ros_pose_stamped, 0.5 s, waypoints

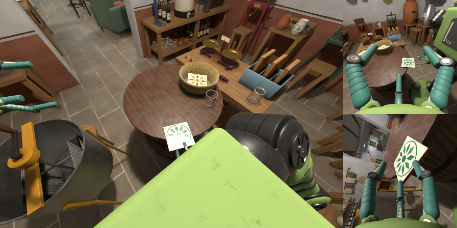R 199 -193 50, 88 -41 -23, -47 -73 -49, 65. L 448 77 404, -29 -95 -10, -88 22 42, 102. Camera 106 -44 596, 44 -34 -83, -61 -79 0
right_pose: {position: {x: 0.1993, y: -0.1933, z: 0.0504}, orientation: {x: -0.696, y: 0.363, z: -0.619, w: 0.029}}
right_gripper: {position: 0.0652}
left_pose: {position: {x: 0.4478, y: 0.0772, z: 0.4036}, orientation: {x: 0.559, y: -0.486, z: 0.277, w: 0.613}}
left_gripper: {position: 0.1020}

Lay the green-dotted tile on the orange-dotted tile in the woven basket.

right_pose: {position: {x: 0.2032, y: -0.1932, z: 0.0012}, orientation: {x: -0.636, y: 0.317, z: -0.702, w: 0.046}}
left_pose: {position: {x: 0.4479, y: 0.0776, z: 0.4033}, orientation: {x: 0.559, y: -0.485, z: 0.277, w: 0.613}}
